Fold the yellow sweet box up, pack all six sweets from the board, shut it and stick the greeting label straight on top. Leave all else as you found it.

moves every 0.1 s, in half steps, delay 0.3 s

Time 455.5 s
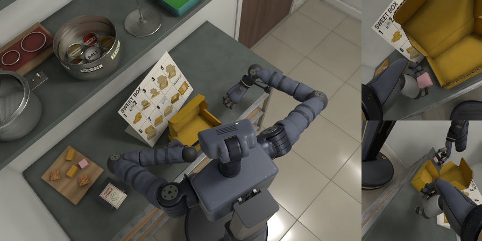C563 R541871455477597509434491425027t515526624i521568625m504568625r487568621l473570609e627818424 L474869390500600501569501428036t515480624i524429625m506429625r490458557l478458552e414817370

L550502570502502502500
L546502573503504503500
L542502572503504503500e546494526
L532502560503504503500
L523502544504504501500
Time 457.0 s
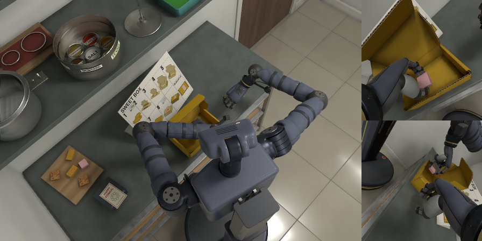C563 R541871455476597509434491425027t515526624i521568625m504568625r487568621l473570609e627818424 L497871417497600504567505426036t515480625i524429625m506429625r490458557l478458552e437806389

hold
L498508508503498503500
L495518515505498505500e508518502
L493528525509498508500e509538498
L489534530510496510500e511550494
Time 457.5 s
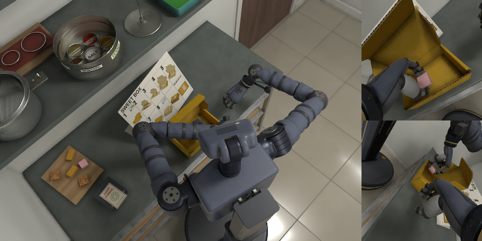C563 R541871455476597509434491425027t515526624i521568625m504568625r487568621l473570609e627818424 L497871417497600504567505426036t516480625i524429625m506429625r490458557l478458552e438806389

L489536530512496513500e514550493
L488536528514498513500e514548493
L485534523517498516500e512546492
L483532521519500516500e512544490
L484528517519500516500e511542488
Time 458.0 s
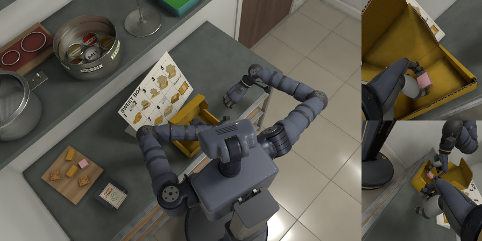C563 R541871455477597509434491425027t515526624i521568625m504568625r487568621l473570609e627818424 L494879425488598512568517429036t516480625i524429625m506429625r490458557l478458552e441818388

L485524513517500516500e509538488
L487520512514500513500e506532489
L490516510510500508500
L494514507507500506500e504520491
L497510503505500505500
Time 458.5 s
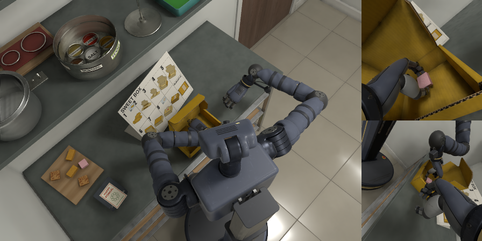C563 R541871455477597509434491425027t515526624i521568625m504568625r487568621l473570609e627818424 L489887430473593527564538433036t516480625i524429625m506429625r490458557l478458552e443828385

hold
L496504501
hold
hold
Lt501494499i499503500m500503499
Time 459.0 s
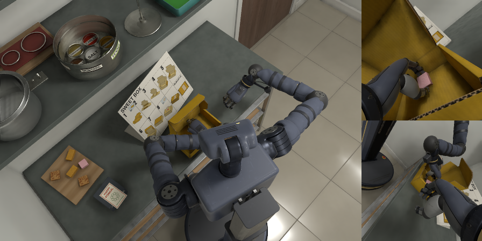C563 R541871455476597509434491425027t515526624i521568625m504568625r487568621l473570609e627818424 L488889432469590532562544435036t516480625i524429625m506429625r490458557l478458552e444831384

Lt500498500i500501500m500501500
Lt500501500i500499500m500499500
Lt500502500i500498500m500498500
Lt500504500i500497500m500497500
Lt500505500i500496500m500496500
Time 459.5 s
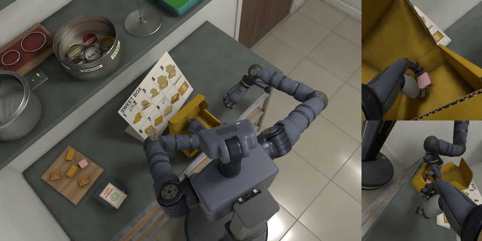C563 R541871455476597509434491425027t515526624i521568625m504568625r487568621l473570609e627818424 L488889432470590532562544435037t516480624i524428626m506428626r490458557l478458552e444831384

Lt500507500i500496500m500495500r500500503l500501502
Lr500500504l501503503
R500500500 Lt499508501r500501503l500501503
Lr500500502l500500502
L500506498t498508501r500502504l500500502
